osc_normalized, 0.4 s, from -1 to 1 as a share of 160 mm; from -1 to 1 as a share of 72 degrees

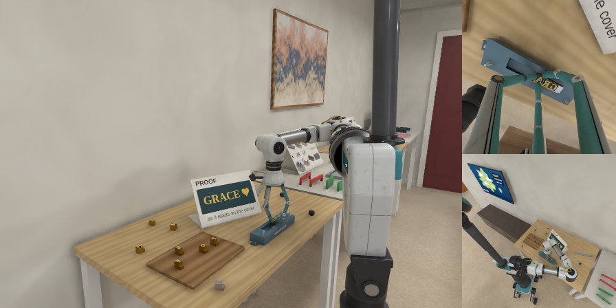R 289 -341 46, -3 0 -100, -38 -92 1, 16, tips 0 -13 198, 14 6 199, -14 6 199. Base. Camera 160 769 544, 26 -94 -21, -96 -26 0

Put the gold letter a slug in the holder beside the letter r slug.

[0.000, 0.000, 0.055, 0.000, 0.000, 0.000, 0.74, 0.000, -0.028, 0.001, 0.039, 0.012, 0.006, -0.037, 0.013, 0.005, 0.000, 0.000, 0.000]
